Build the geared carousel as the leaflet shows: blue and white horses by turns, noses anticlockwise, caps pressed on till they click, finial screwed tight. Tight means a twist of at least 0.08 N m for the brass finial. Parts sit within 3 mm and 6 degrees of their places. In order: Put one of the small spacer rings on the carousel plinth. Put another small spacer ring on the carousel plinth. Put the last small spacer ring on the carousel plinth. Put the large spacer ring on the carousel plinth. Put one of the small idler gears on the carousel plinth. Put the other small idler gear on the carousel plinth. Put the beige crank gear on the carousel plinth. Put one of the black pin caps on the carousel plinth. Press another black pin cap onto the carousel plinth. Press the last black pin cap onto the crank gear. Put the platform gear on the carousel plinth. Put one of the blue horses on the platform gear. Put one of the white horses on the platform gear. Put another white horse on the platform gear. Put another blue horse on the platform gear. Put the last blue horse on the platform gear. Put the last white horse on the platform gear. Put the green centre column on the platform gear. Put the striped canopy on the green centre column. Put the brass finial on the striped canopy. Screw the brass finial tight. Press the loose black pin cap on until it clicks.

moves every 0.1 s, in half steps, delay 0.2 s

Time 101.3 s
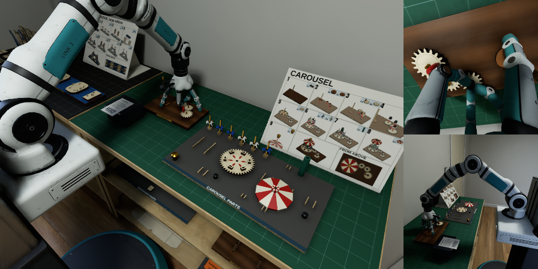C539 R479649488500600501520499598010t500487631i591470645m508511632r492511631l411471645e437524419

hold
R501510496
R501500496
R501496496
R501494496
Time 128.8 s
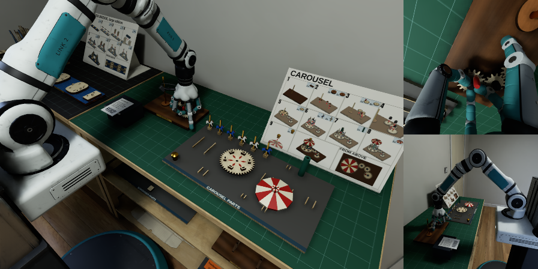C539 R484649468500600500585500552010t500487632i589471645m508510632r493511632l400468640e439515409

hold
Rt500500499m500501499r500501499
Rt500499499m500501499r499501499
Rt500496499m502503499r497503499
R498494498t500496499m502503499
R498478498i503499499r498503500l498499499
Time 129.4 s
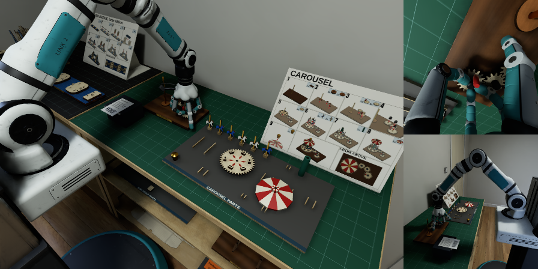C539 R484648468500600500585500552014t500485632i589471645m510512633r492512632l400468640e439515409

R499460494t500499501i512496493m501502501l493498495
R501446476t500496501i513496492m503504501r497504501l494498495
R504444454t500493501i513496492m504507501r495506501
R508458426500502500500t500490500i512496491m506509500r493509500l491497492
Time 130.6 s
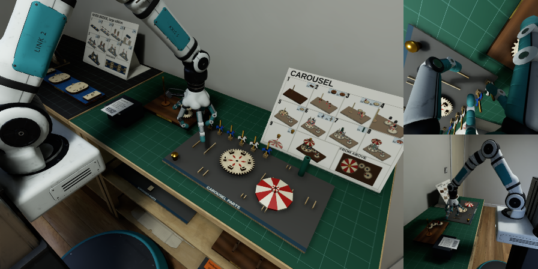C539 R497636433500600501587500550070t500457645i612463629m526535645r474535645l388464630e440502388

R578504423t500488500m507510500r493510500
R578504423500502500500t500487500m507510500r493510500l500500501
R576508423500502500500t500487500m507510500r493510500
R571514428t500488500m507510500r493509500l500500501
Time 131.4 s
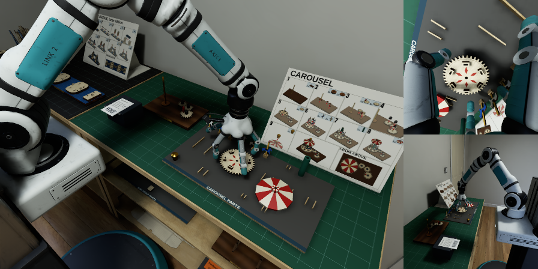C539 R529640401499600500589500546126t500429647i613463629m542558647r458557647l388463630e457510376

Rr500501500
R498498500
hold
hold
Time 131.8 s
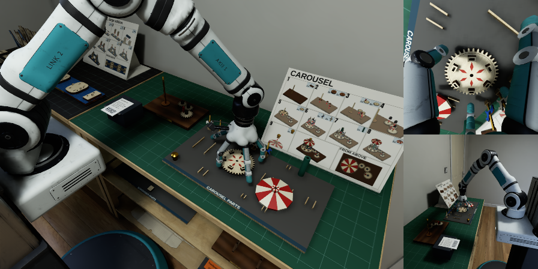C539 R532644398500600500589500546137t500423647i613463629m545562647r455562647l389464631e460513375

hold
R498498502
hold
hold
R496498499
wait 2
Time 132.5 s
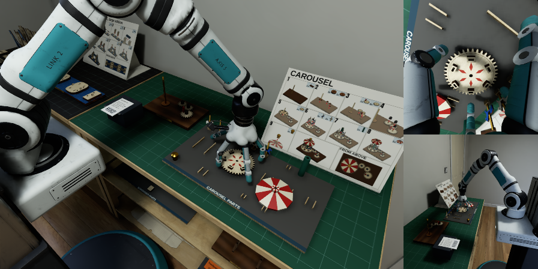C539 R532644398500600500589500546138t500423647i613463629m545562647r455563647l389464631e460513376

R500512500500502500500
R500526500
R498530500
R498520500
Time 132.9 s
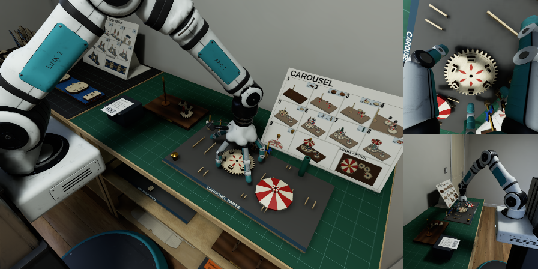C539 R532645398500600500589500546138t500423647i613463629m545562647r455563647l389464631e460513376

R498510500
hold
hold
Rt500502500m500499500r501499500
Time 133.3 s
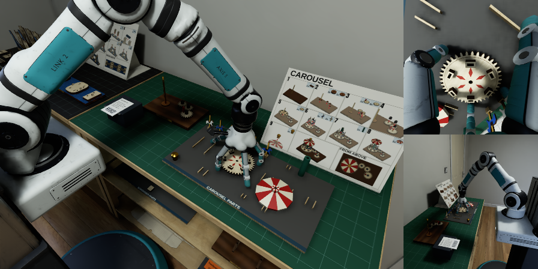C539 R532650399500600500589500545138t500423647i613463629m545562647r455563647l389464631e463516377

Rt500506500m498497500r503496500
Rt500509500m496494500r505493500
Rt500511500m494492500r506491500
Rm494491500r506491500
Rt500501500m494491500r499500500
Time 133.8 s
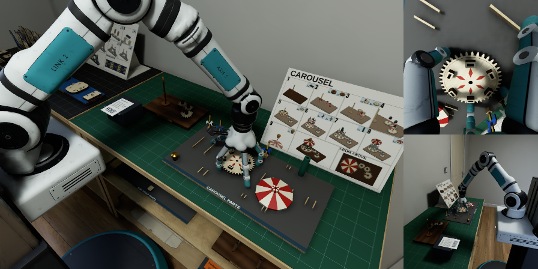C539 R532650399500600500589500545126t500430647i613463629m542558647r458558647l389464631e463516377

Rt500500501i498501502m498497501r503496501l499500499
Rt500509501i494502505m495493501r507491501l502501502
Rt500517500m493490500r511486500l505502505
Ri494502505m492489500r510488500l507502506
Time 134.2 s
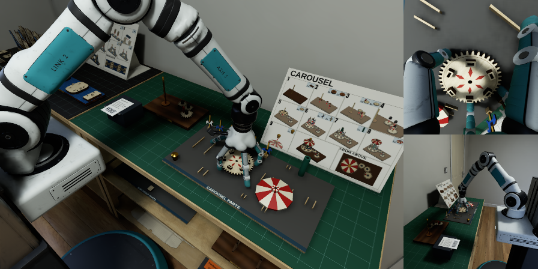C539 R532650399500600500589500545120t500431647i612463630m539554647r460555647l389464631e463516377

Rt500520499i494502505m489486499r511485499l507502506
Ri494502505l506502505
Ri494502504
Rt500518499i494502504l503501502
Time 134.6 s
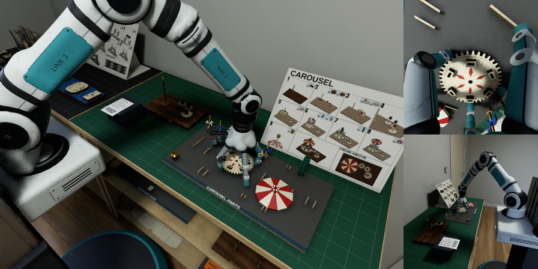C539 R532650399500600500589500545116t500433647i605466636m539553647r461553647l396466637e463516377

R498496500i494502504
R498490500i493502504
R498482500i493502504l499500499
R498472498
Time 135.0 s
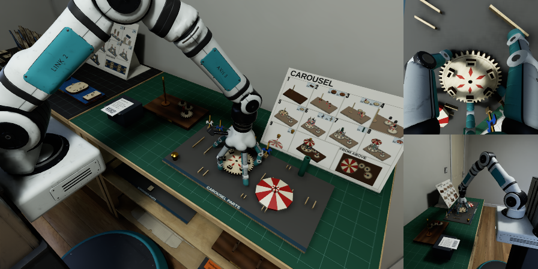C539 R532650399500600500589500545116t500433647i598468641m539553647r461553647l402468641e462516377

R498466498i495502502
R498476500
hold
R498498500
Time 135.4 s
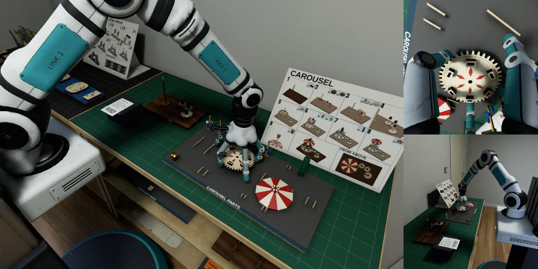C539 R532644399500600500589500545116t500433647i591470644m539553647r461553647l405469643e460513376

hold
R496494499
R490480506
R482462518
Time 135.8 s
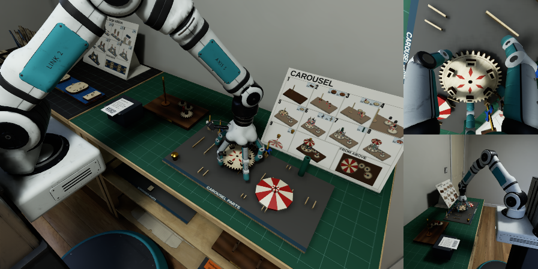C539 R532644399500600500589500545116t500433647i589471645m539553647r461553647l405469643e460513376

R458450540500498500500
R438448560
R425452571500498500500
R420458576
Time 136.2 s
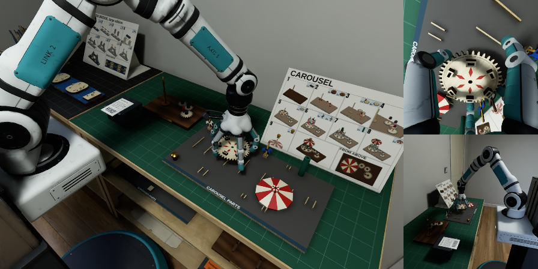C539 R526636405500600500589500546116t500433647i589471645m539553647r461553647l405469643e455508377

R419462578500498502500
R421462581500496502500
R422462583
R428462584502496500500
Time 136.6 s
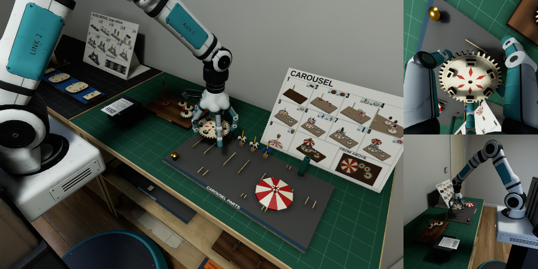C539 R509628422500600499588500547116t500433647i589471645m539553647r461553647l405469643e442501381

R433462588
R440462593502498502500
R447462599502498502500
R453462602502496500500
